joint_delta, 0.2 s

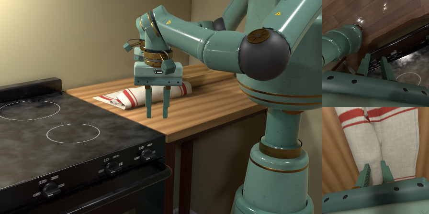R joints 17 36 -17 95 81 -123 20, 403 -346 69, 0 0 -100, 64 -77 0, 28. L joints 44 43 -59 110 98 -120 7, 387 209 137, 0 0 -100, 100 0 0, 28. Torso joints 534. Base. Camera 423 1180 472, -4 -95 -31, -100 4 2

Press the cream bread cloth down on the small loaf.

R503500501492495505491499 B500500500
